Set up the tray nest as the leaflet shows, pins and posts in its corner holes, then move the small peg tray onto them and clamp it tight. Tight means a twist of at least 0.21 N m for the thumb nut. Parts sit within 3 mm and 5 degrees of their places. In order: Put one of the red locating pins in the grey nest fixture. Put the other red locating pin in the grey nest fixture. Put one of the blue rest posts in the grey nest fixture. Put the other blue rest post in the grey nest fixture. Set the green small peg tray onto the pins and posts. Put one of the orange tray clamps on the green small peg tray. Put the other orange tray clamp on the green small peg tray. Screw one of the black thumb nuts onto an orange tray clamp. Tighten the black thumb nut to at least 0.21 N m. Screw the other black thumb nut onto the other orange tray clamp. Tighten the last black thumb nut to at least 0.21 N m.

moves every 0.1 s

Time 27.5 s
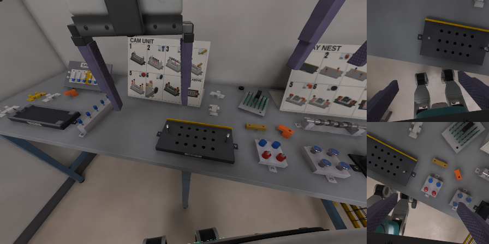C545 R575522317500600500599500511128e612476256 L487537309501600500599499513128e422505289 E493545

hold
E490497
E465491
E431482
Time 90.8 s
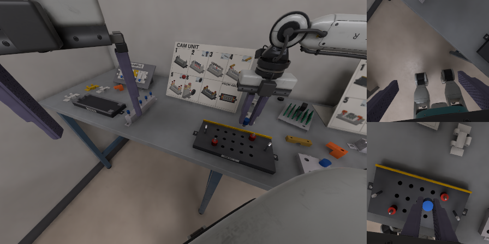C543 R560574336501600499597498474021e622508294 L464537299501600500590499544128e409505259 E474543

R461500520501496501500
R462503520501497501500
R468514517500498501500
R475525513
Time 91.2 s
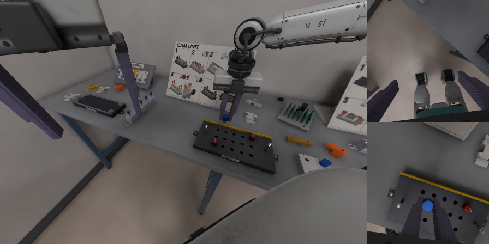C543 R545579343501600498598498479021e606495304 L464537299501600500590499545128e409505259 E474543

R487525507
R497518503
R501514500
R501513500
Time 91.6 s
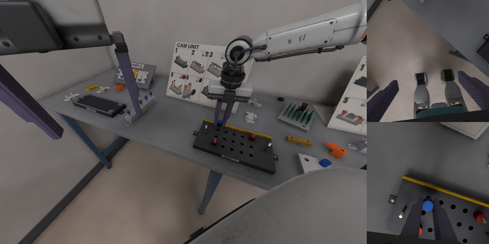C543 R543587344500600499598499478021e602496308 L464537299501600500590499544128e409505259 E474543

R501508500
hold
hold
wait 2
R500501499
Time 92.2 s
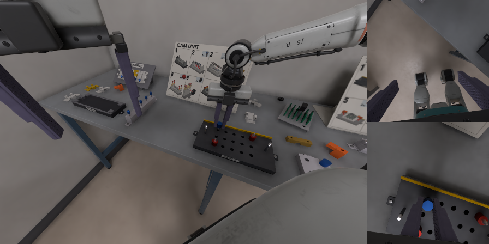C543 R543588344501600499598499478021e602496308 L464537299501600500590499545128e409505259 E474543

R500502498
R500503499
R500503500
R501504500
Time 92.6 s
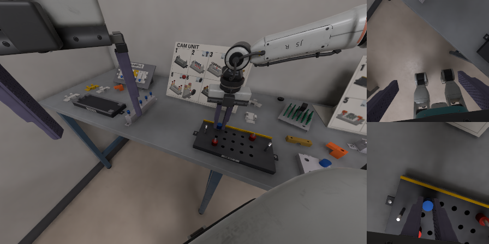C543 R543590344501600499598499478021e602497308 L464537299501600500590499545128e409505259 E474543

R500503499
R500503499
R500503499
hold
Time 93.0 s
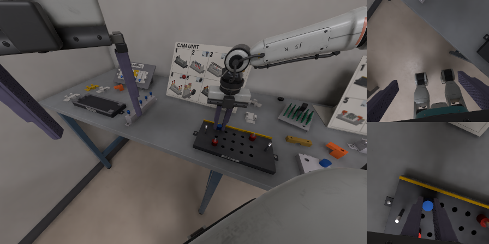C543 R543591344501600499598499478021e602497308 L464537299501600500590499545128e409505259 E474543

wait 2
R500501499
R500503499
R500504499
R500504499
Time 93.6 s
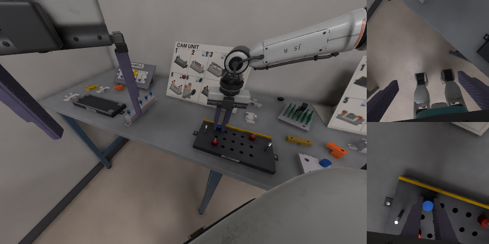C543 R543592344500600499598499478021e602497309 L464537299501600500590499545128e409505259 E474543

R500504499
R500503499
R500502499
hold
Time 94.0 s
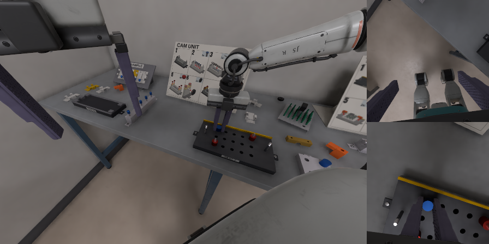C543 R543593344501600499598499478021e602498309 L464537299501600500590499545128e409505259 E474543

hold
R500500499500500500514
R500500499500500500510
hold
hold
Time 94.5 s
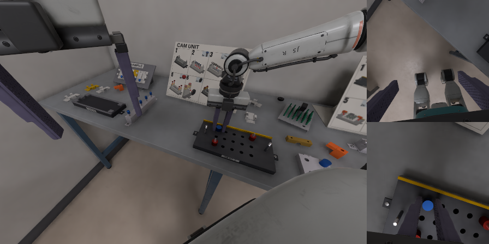C543 R543593344501600500598499478035e602498309 L464537299501600500590499545128e409505259 E474543

hold
hold
R500498501
R500493500
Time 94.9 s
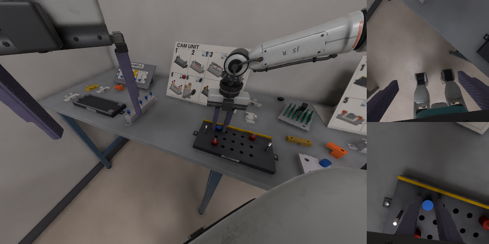C543 R543593344501600499598499478031e602497309 L464537299501600500590499545128e409505259 E474543

R500485500
R500474500
R500467501
R500477501
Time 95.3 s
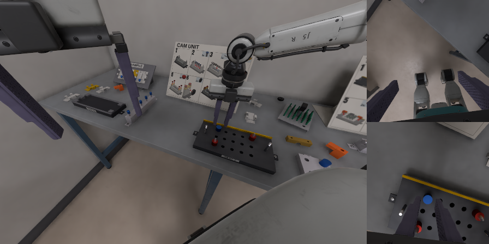C543 R543583344500600500598500478031e603495306 L464537299501600500590499545128e409505259 E474543

hold
hold
hold
hold
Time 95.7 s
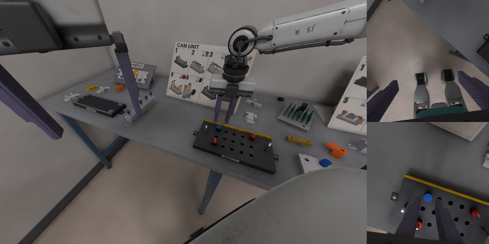C543 R543581344500600499598499478031e603494306 L464537299501600500590499545128e409505259 E474543

Re498494499
Re494488497
R500499499e493486495
R511491495500501500500
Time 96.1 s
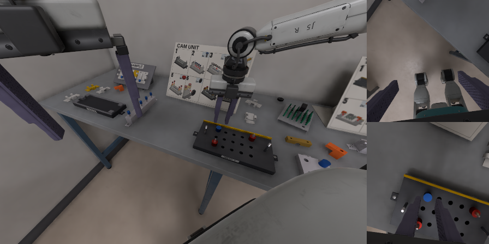C543 R544581343501600499598499478031e601491304 L464538299501600500590499545128e409506259 E474543

R525481488500503500500e524500477
R536484483500504500500
R541494479500504500500
R541501479499503500500
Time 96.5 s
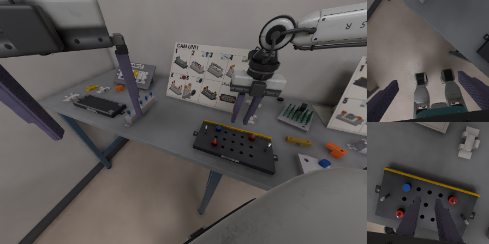C543 R559576336499600500596501473031e616496293 L464538299501600500590499545128e409506259 E474543

R538502480499503499500e533529473
R537502480e522510467
R538501479500502498500e514491457
R541500478500503499500e509485451
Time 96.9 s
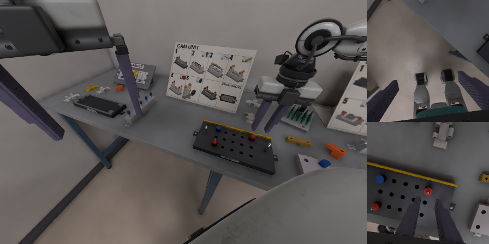C543 R575577327500600500595501470031e627502278 L464538299501600500590499545128e409506259 E474543

R543500478499503499500
R543500478499503499500
R543501477499503499500
R544501477499503499500
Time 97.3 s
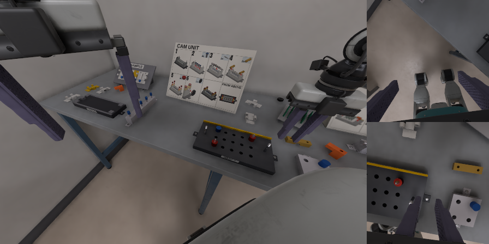C543 R594577317499600500594501465031e629499255 L464538299501600500590499545128e409506259 E474543

R545500479500503499500e500507457
R545499479500503499500e505523461
R545500478499503498500e508534466
R543504480499502498500e507537472
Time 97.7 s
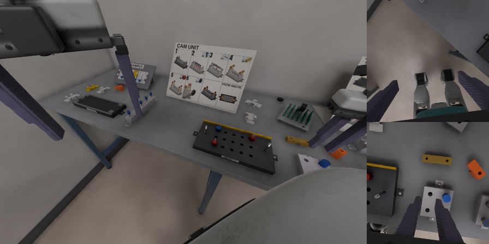C543 R613577308499600500592501461031e631507237 L464538299501600500590499545128e409506259 E474543

R537515486e504530480
R528524491
R515523496
R505516499
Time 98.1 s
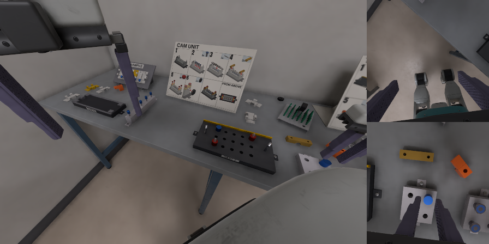C543 R622586305500600499592500461031e632515231 L464537299501600500590499545128e409505259 E474543

R501507500
R500502500
R500500500
hold
R500501500
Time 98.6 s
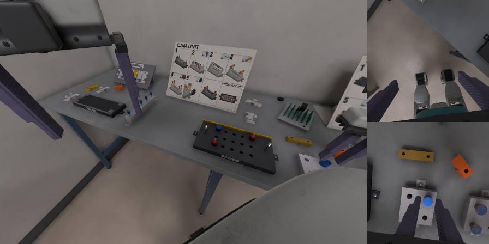C543 R622587305500600499592499461031e632515231 L464537299501600500590499545128e409505259 E474543

R500507499
R500511499
R500511499
R500508500
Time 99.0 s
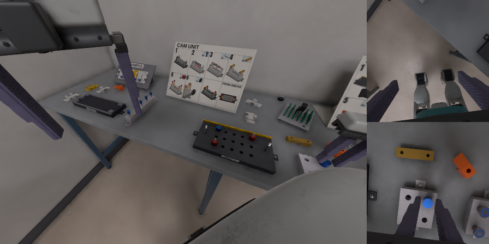C543 R622591304500600499592499461031e632516231 L464537299501600500590499545128e409505259 E474543

R500507500
R500506500
R500504500
hold
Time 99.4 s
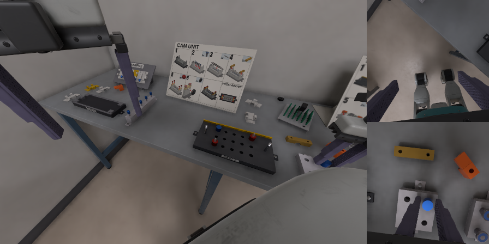C543 R622593304500600499592499461031e632516231 L464537299501600500590499545128e409505259 E474543

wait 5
R501500500
hold
hold
R500500500500501500493
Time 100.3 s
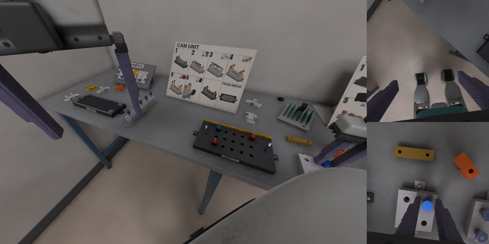C543 R623593304500600499592499461031e632516231 L464537299501600500590499545128e409505259 E474543

hold
R499500500
hold
hold
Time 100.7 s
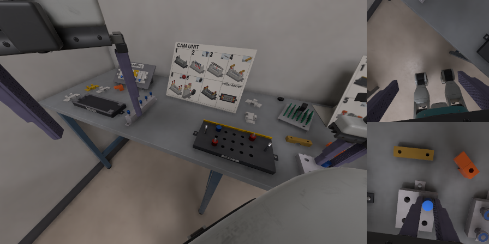C543 R622593304500600499592499460024e632516231 L464537299501600500590499545128e409505259 E474543

R500500500500499500476
hold
hold
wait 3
R500498500
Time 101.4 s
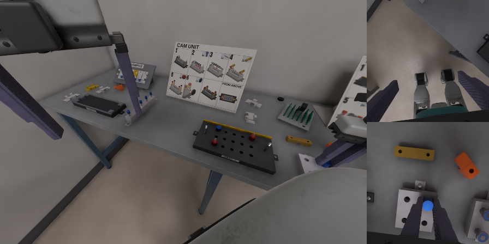C543 R622593304500600499592499461021e632516231 L464537299501600500590499545128e409505259 E474543

R500497500
R500497500
R500497500
R500496500
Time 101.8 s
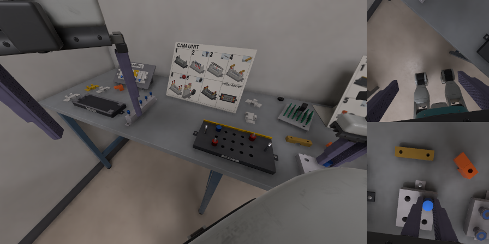C543 R622592304501600499592499461021e632516231 L464537299501600500590499545128e409505259 E474543

R500496500
R500497500
R500497500
R500496500
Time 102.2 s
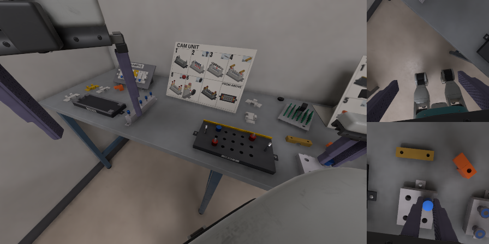C543 R622590304500600499592499461021e632515231 L464537299501600500590499545128e409505259 E474543

R500496500
R500497500
R500497500
R500496500
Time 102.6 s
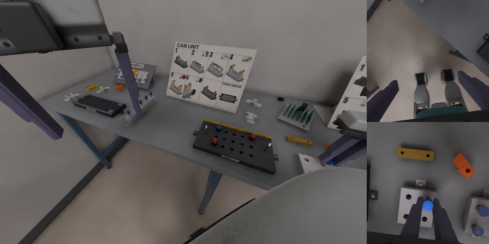C543 R622589304501600499592499461021e632515231 L464537299501600500590499545128e409505259 E474543

R500495500
R500492500e501502499
R500488499
R499486499
